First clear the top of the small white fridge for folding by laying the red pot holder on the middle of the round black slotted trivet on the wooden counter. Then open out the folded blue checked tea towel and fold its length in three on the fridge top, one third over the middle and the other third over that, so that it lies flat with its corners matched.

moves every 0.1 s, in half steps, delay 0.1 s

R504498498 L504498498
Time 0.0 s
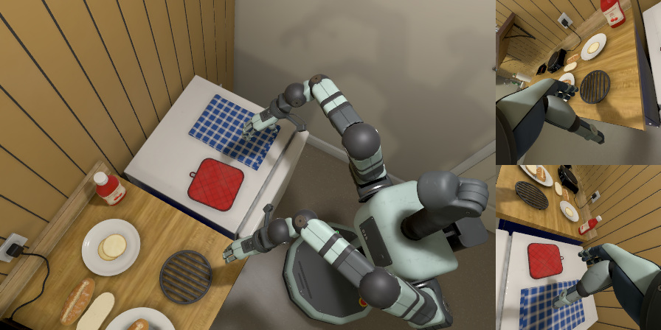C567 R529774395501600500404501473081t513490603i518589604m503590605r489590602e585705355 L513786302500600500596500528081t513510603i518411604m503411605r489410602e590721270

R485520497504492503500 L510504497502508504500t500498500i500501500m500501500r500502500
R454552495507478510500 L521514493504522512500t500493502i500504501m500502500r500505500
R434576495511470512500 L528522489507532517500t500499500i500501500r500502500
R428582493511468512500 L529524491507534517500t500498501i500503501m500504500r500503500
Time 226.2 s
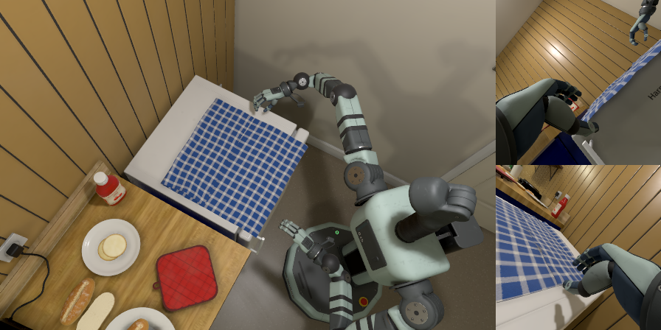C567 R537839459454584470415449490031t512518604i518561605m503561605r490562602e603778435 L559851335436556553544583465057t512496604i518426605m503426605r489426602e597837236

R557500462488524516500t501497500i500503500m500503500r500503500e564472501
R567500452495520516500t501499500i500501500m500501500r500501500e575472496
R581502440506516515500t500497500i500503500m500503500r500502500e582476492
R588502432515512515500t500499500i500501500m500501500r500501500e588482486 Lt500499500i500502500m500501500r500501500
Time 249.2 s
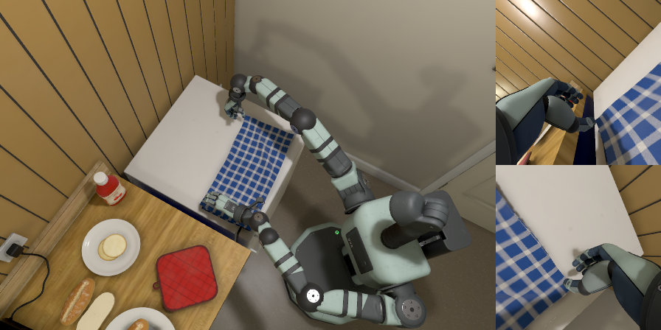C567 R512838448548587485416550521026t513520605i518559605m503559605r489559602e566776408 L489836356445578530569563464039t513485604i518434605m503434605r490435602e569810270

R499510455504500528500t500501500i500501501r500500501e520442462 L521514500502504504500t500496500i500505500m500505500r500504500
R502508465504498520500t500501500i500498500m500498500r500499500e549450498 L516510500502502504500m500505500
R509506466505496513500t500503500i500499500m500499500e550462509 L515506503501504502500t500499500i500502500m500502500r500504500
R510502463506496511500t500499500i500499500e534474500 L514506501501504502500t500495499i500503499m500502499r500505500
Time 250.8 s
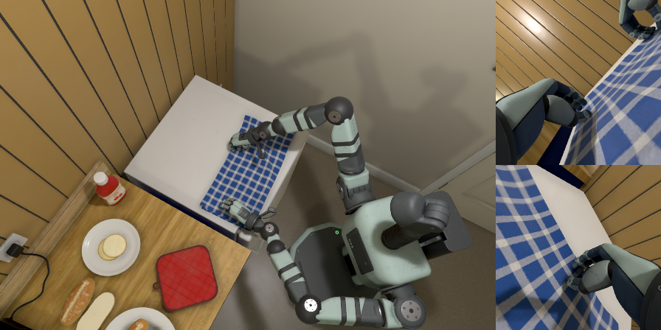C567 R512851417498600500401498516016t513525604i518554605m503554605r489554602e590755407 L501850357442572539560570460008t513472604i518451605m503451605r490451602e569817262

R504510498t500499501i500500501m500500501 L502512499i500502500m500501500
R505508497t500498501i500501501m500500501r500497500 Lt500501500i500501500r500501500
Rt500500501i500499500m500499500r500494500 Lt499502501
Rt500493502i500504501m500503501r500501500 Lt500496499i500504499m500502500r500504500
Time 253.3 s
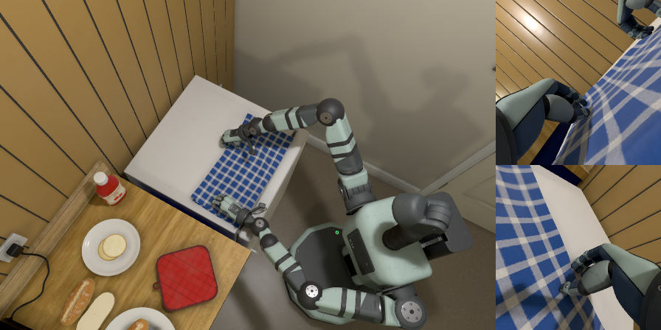C567 R503851422499600500401499516032t513510606i518554605m503554606r489554602e583761409 L492852362442571540559570460003t512468605i518453605m503452605r490452602e570820274

Rt499517497 Lt500506501
R501512502t500515497 L500504500t500507501
Rt501512497
Rt502509498
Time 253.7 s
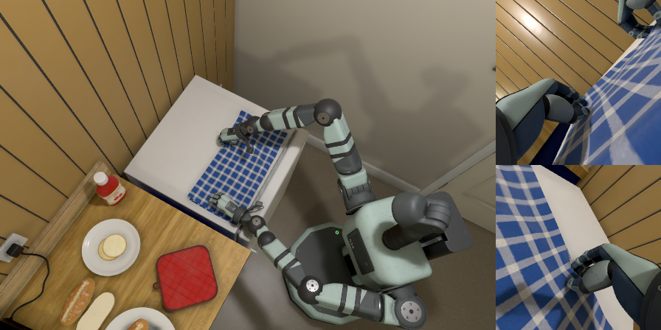C567 R501851423499600500401499516017t510525604i518554605m503554606r489554602e582762409 L490852363442571540559570460003t513468604i518453605m503452605r490452602e571820277

Rm500499500 Lt499507501
Rt502503499
Rt501501500 Lt499508501
Rt501499500i500501500 Lt499508502
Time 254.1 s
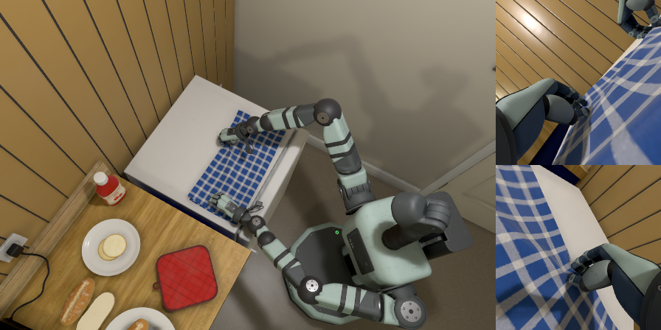C567 R500851423497600500401497516009t512531603i518553605m503553605r489554602e582762409 L490852363442571540559570460003t513468604i518453605m503452605r490452602e571820276

Rt501498501
Rt501497501
R504502500t501496501 L501496497
R504490500t501495502i500501501 L502484499
R504478500t501494502 L502474499
R505468502t500495501 L504468495t500505501i500499500m500499500r500499500
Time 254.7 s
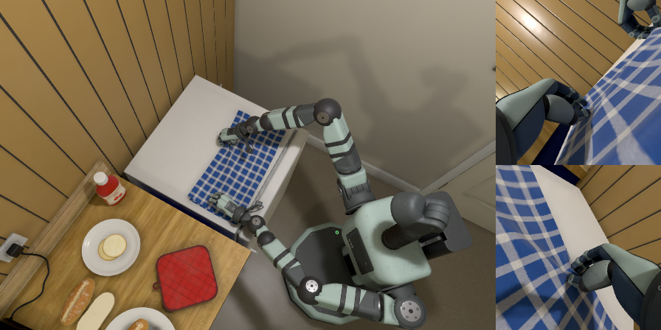C567 R500851423498600500401498516012t513529604i518554605m503553605r489554602e582762409 L489851364442572539559570460007t512472605i518453605m503452605r490452602e571819276

R504464516498500501500t500496500i500502500m500503500r500502500 L524460485499500498500t500499499i500497500m500497500r500497500
R502462538496500500500t499500500i500500499m500501500r500501500 L549452469t501495499i500499500m500499500r500499500e489474433
R502462554496500500500t499498500i500502500m500502500r500502500 L568444458498500496500t501498499i500496500m500497500r500496500
R502460558496500500500t500499500i500501500 L574444453498500496500t500499499i500498500m500499500r500498500
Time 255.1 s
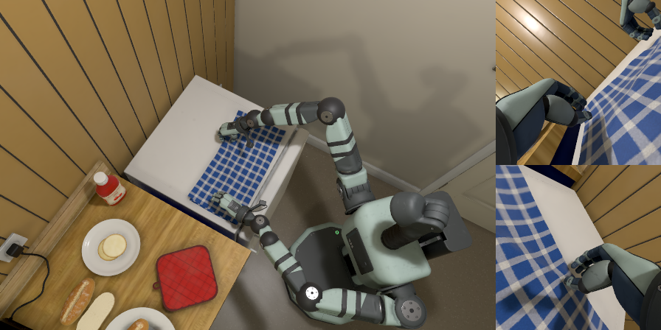C567 R500844427498600499401498516019t513524605i518555606m503555606r489555602e585760409 L494843361443572539560569460011t512474605i518451605m503451605r490451602e569814268

R503460560494500501500t500497500i500503500m500503500r500503500 L577444454498500496500t500502500i500496500m500496500r500496500
R503462560494500501500i500503500m500503500r500503500 L575446455498500496500t500502500i500497500r500497500
R502462563496500500500t500498500 L575444455495500496500t500503500i500497500m500496500r500497500e509480445
R503462560496500500500t500495500i500505500m500505500r500505500 L573446454495500496500t500506500i500494500m500494500r500494500e505488454
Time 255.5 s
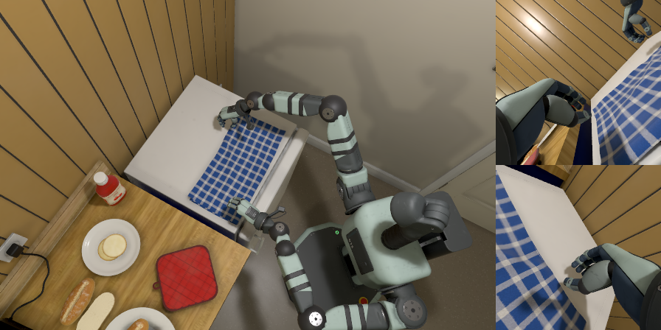C567 R500836440498600494401499516023t513522605i518557605m503557606r489558602e587762413 L510831351445574538562567459014t512474605i518448605m503448605r489447602e569807252

R503472544496500500500t500494500i500505500m500505500r500505500 L555458463t500506500e506486469
R504486520 Lm500496500e503492489
L507496496i500498500r500498500
Rr500501500
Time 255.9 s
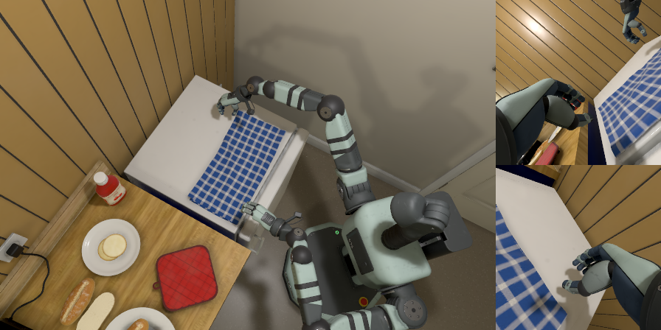C567 R501831449498600491401500516033t513517605i518562606m503562606r489563602e587766415 L521823344446576536563565458025t512479605i518442605m503442605r489442602e570804244

hold
hold
hold
R502496499
hold
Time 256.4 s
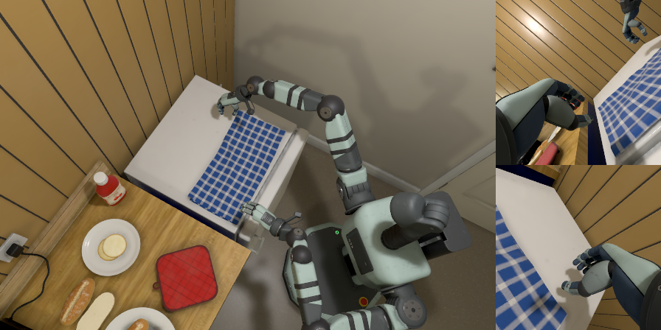C567 R501830449498600491401500516035t512515605i518563606m503563606r489564602e587766415 L521823344446576536563565458026t512480605i518441605m503441605r489441602e570804245

R502498499
hold
hold
R529486523497498504500t500499500i500501500m500502500r500501500 L519490485499502498500t500502500i500498500m500498500r500498500
R554474548494496506500m500501500 L538480473t500501500i500499500r500499500
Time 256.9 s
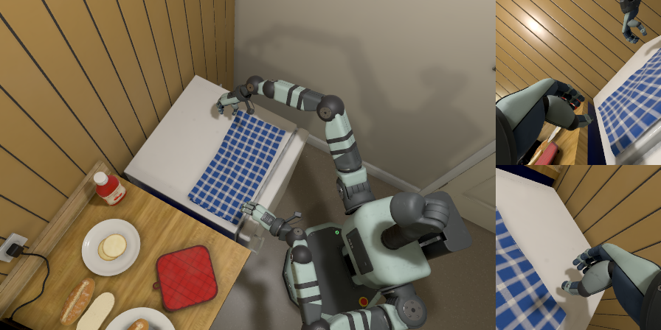C567 R500830450498600491401500516035t512515605i518563606m503563606r489564602e587766415 L521823344447576536564565458026t512480605i518441605m503441605r489441602e570804245

R566468560492494507500t500496500i500504500m500504500r500504500 L548474467499504498500t500505500i500495500m500495500r500495500
R566468560492494507500t500499500i500501500m500501500r500501500 L548474467t500501500i500499500m500499500r500499500
R563470557492494507500t500496500i500504500m500504500r500504500 L544476467499504498500t500504500i500496500m500496500r500496500e509486475
R561470558495496507500t500499500i500501500m500501500r500501500 L542476468497504499500t500501500i500499500m500499500r500499500e507484480
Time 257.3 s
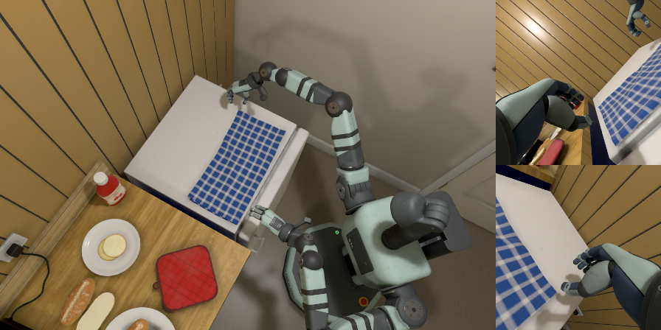C567 R512825461494599486401496513040t512513605i518565606m503566606r489566602e595769421 L529819338448577537563564456033t512483605i518438605m503438605r489437602e572801239

R562470560495496507500t500496500i500504500m500504500r500504500 L544476467496504497500t500505500i500496500m500496500r500496500e510476481
R559472554494494506500t500494500i500506500m500506500r500506500 L543478470t500507500i500493500m500494500r500493500e511472483
R539482534495496503500t500493500i500507500m500507500r500507500 L528486480m500494500e505484493
Le502494499
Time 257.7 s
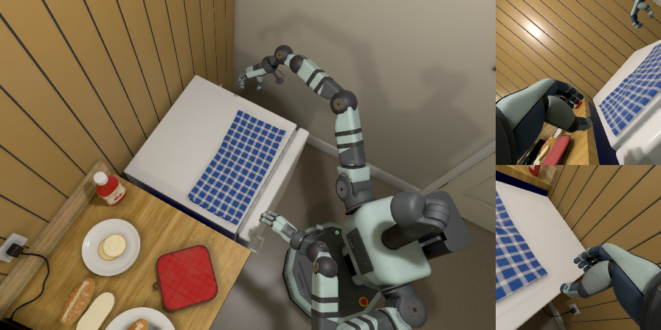C567 R525819474490598481401491509047t512510605i518569606m503569606r489570602e601774426 L538814332450578537563562453040t512487605i518434605m503434605r489434602e574797234

L501500497
hold
hold
hold
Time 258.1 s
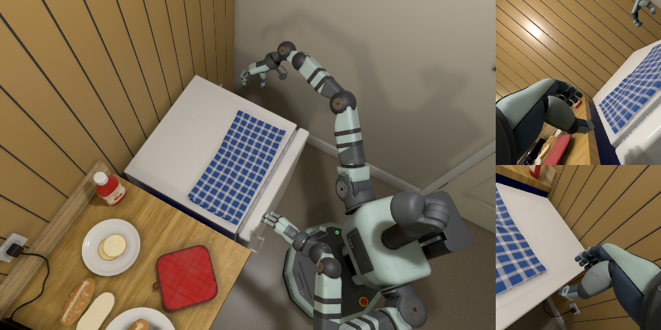C567 R526818475490597480401491509056t512505605i518574606m503574606r489574602e601776427 L539814331451579537563562453048t512491605i518430605m503430605r489429602e574796234

L504498500
L504498500
hold
R504498498
